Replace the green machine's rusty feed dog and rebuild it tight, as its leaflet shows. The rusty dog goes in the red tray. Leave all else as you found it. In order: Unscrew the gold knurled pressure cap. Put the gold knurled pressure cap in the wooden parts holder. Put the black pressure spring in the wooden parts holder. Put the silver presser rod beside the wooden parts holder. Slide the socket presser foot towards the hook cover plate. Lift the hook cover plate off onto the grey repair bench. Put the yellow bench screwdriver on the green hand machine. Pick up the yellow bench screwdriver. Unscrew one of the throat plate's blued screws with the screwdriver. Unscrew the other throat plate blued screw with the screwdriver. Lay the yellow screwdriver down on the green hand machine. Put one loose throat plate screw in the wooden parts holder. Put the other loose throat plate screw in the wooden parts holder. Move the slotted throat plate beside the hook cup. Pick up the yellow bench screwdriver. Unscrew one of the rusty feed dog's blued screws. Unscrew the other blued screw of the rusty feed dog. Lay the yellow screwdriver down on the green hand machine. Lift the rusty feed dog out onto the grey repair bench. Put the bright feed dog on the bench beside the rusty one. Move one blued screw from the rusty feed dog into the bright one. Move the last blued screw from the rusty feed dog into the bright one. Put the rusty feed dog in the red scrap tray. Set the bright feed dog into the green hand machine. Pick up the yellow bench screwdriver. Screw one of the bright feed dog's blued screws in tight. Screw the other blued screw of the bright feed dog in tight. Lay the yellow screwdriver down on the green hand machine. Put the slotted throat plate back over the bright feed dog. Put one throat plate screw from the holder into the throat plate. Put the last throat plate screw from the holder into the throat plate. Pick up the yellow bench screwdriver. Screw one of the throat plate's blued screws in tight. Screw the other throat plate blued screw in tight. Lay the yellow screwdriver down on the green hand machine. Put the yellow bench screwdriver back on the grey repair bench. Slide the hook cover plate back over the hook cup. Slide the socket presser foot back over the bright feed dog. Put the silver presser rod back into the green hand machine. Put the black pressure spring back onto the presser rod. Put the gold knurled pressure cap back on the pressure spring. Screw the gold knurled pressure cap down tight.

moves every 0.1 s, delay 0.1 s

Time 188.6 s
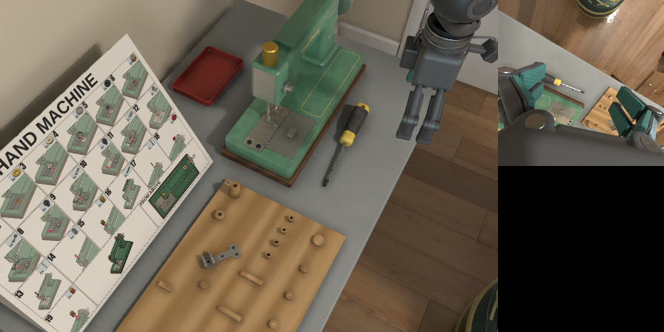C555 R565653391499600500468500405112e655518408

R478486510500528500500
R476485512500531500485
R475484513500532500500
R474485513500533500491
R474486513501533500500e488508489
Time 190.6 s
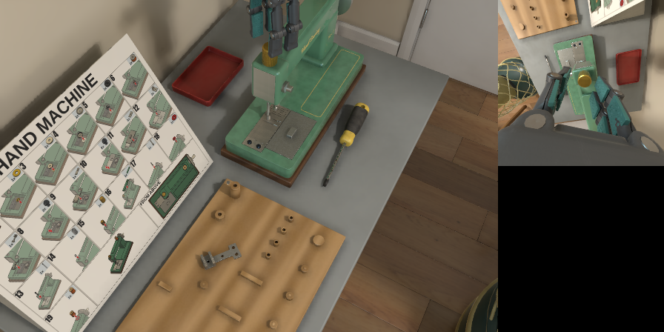C555 R507638420500600500454500589045e620546399

hold
hold
R500510501500500501497
R501521501500500500495
R501523501
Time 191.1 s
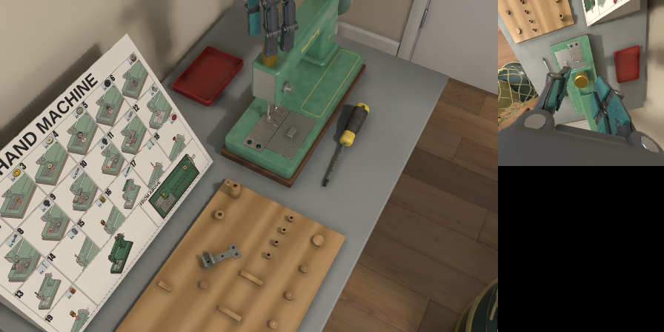C555 R507641421500600500455500589040e619547399

R501518500
R501509500
hold
hold
R500500500500500500476
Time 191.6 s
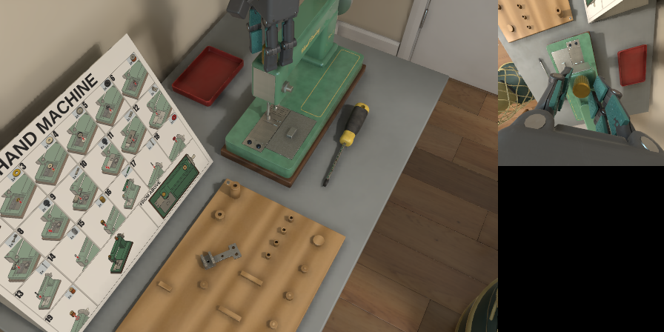C555 R508648421500600500455500589040e618548398

hold
hold
hold
hold
hold
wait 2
